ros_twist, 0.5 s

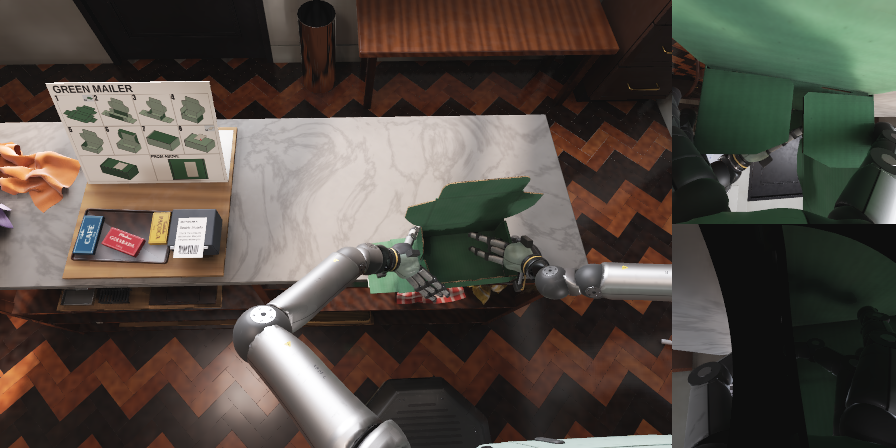R 594 -149 889, 73 11 -68, -11 99 5, 4, tips 0 -15 129, 23 79 145, 0 7 129, -23 86 142. L 537 57 890, 14 -81 -57, 99 17 0, 126, tips 0 97 129, 23 -98 131, 0 -93 134, -23 -101 131. Base. Camera 200 338 1940, 40 -2 -92, -4 -100 1

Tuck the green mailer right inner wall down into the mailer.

right_twist: {linear: {x: 0.036, y: 0.008, z: -0.014}, angular: {x: 0.00, y: 0.21, z: 0.08}}
right_gripper: {position: 0.000}
right_thumb: {thumb_x: 0.000, thumb_y: -0.013, thumb_z: 0.009}
right_index: {index_x: 0.000, index_y: -0.002, index_z: 0.001}
right_middle: {middle_x: 0.000, middle_y: 0.014, middle_z: 0.009}
right_ring: {ring_x: 0.000, ring_y: -0.002, ring_z: 0.002}
left_twist: {linear: {x: 0.000, y: 0.000, z: 0.000}, angular: {x: 0.00, y: 0.00, z: 0.00}}
left_gripper: {position: 0.126}
left_thumb: {thumb_x: 0.000, thumb_y: 0.003, thumb_z: -0.001}
left_index: {index_x: 0.000, index_y: 0.000, index_z: 0.000}
left_middle: {middle_x: 0.000, middle_y: 0.000, middle_z: 0.000}
left_ring: {ring_x: 0.000, ring_y: 0.002, ring_z: 0.002}
cmd_vel: {linear: {x: 0.000, y: 0.000}, angular: {z: 0.000}}
